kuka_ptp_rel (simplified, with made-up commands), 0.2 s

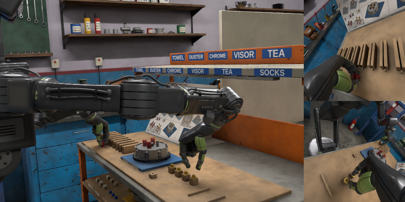R joints 86 43 -94 52 126 -96 -112, 512 -315 74, 0 0 -100, -50 87 0, 8, tips 15 30 125, 15 63 125, 6 43 74, -10 40 66, -21 39 59. L joints 37 47 -48 126 22 -109 86, 432 250 34, 0 0 -100, -80 -60 0, 10, tips 15 -34 124, 24 -59 125, 6 -60 125, -10 -41 62, -21 -40 56. Torso joints 430. Base. Camera -30 -1052 398, 48 87 -14, 87 -49 -5

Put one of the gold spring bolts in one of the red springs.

R: GRIP(8.0)
L: GRIP(0.0)
L: SET_little({little_x -0.9, little_y -1.0, little_z -0.8})
